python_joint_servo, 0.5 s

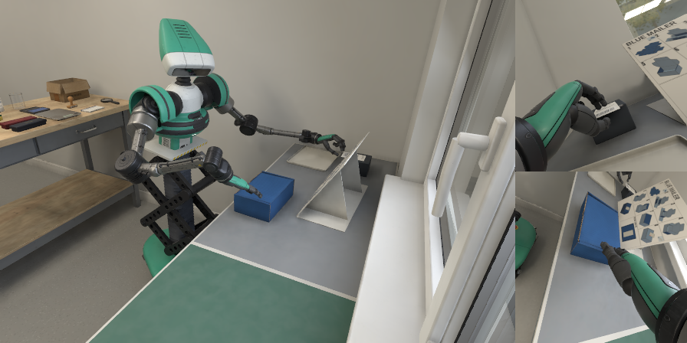R joints 47 52 -22 87 86 -90 -54, 519 -317 106, -2 -7 -100, 34 94 -8, 28, tips 55 104 75, 26 140 102, 5 153 102, -18 145 97, -40 123 85. L joints 31 37 -2 61 -46 27 93, 690 437 87, 78 -28 -56, -59 -5 -81, 23, tips 15 -28 124, 24 -66 125, 7 -67 125, -10 -40 66, -21 -39 59. Torso joints 229. Base. Camera 1042 -1139 710, -42 80 -44, 88 48 3
right.servo_j([0.815, 0.914, -0.385, 1.525, 1.498, -1.573, -0.939])
right.gripper.move(0.028)
right.move_thumb(0.055, 0.104, 0.075)
right.move_index(0.026, 0.140, 0.102)
right.move_middle(0.005, 0.153, 0.102)
right.move_ring(-0.018, 0.145, 0.097)
right.move_little(-0.040, 0.123, 0.085)
left.servo_j([0.545, 0.652, -0.041, 1.065, -0.809, 0.469, 1.624])
left.gripper.move(0.023)
left.move_thumb(0.015, -0.028, 0.124)
left.move_index(0.024, -0.066, 0.125)
left.move_middle(0.007, -0.067, 0.125)
left.move_ring(-0.010, -0.040, 0.066)
left.move_little(-0.021, -0.039, 0.059)
torso.move(0.229)
base.move(0.000, 0.000, 0.000)

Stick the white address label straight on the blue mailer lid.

right.servo_j([0.816, 0.913, -0.386, 1.524, 1.497, -1.572, -0.940])
right.move_thumb(0.055, 0.104, 0.074)
right.move_index(0.027, 0.144, 0.096)
right.move_ring(-0.018, 0.144, 0.097)
left.servo_j([0.694, 0.598, -0.063, 0.882, -0.816, 0.530, 1.546])
left.gripper.move(0.021)
left.move_thumb(0.015, -0.029, 0.125)
left.move_index(0.024, -0.065, 0.125)
left.move_middle(0.007, -0.066, 0.125)
left.move_ring(-0.010, -0.041, 0.066)
left.move_little(-0.021, -0.039, 0.060)
